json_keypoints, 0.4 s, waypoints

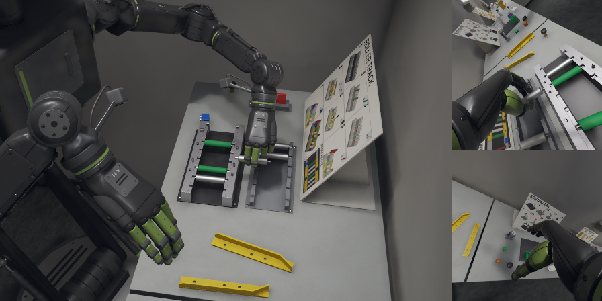R 487 -229 373, 0 0 -100, 100 0 0, 96, tips 15 -12 123, 21 106 124, 4 106 125, -13 107 122, -28 104 102. L 452 264 81, 0 0 -100, -33 94 0, 13, tips 15 -33 124, 23 -61 125, 6 -61 125, -10 -41 58, -21 -40 52. Base. Camera 807 -580 991, -33 64 -70, 88 47 1
{"right": {"points": [487.3, -228.4, 493.2, 429.1, -228.5, 373.3, 545.1, -228.5, 373.1], "thumb": [15.0, -11.9, 123.1], "index": [21.1, 105.6, 124.2], "middle": [3.9, 106.2, 125.3], "ring": [-12.5, 106.7, 121.6], "little": [-28.2, 104.4, 102.2]}, "left": {"points": [452.7, 263.5, 201.2, 446.9, 279.4, 81.2, 458.0, 248.0, 81.1], "thumb": [15.0, -33.1, 124.0], "index": [23.4, -61.5, 125.0], "middle": [6.4, -61.3, 125.1], "ring": [-9.5, -40.8, 57.6], "little": [-21.2, -40.0, 52.1]}, "base": [0.0, 0.0, 0.000]}

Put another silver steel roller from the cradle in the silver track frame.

{"right": {"points": [487.2, -228.9, 493.2, 429.1, -228.9, 373.2, 545.1, -228.9, 373.1]}, "left": {"points": [393.5, 171.7, 197.0, 389.6, 181.2, 77.0, 396.3, 162.4, 77.0], "thumb": [16.1, -44.4, 120.4], "index": [22.6, -56.0, 123.4], "middle": [6.1, -55.6, 123.0], "ring": [-10.5, -41.7, 56.7], "little": [-21.2, -41.0, 51.2]}, "base": [0.0, -0.1, 0.000]}
